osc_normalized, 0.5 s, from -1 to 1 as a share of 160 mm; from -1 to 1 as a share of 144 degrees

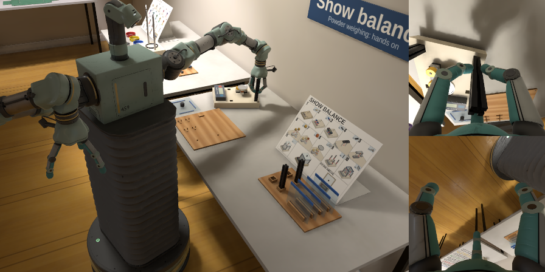R 339 -328 368, 0 0 -100, 0 100 0, 142, tips 0 -82 147, 71 41 147, -71 41 147. L 18 820 101, 1 -1 -100, 100 9 1, 17, tips 0 17 147, 15 -7 146, -15 -7 146. Base. Camera 1174 -571 1029, -62 54 -58, 64 76 2

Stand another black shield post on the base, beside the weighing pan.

[0.002, -0.005, -0.002, 0.000, 0.000, 0.000, -1.00, 0.000, 0.000, 0.000, 0.000, 0.000, 0.000, 0.000, 0.000, 0.000, -0.001, -0.003, -0.038, 0.000, 0.000, 0.000, 0.97, 0.000, -0.007, -0.006, 0.006, -0.002, 0.004, -0.007, -0.007, 0.003, 0.000, 0.000, 0.000]
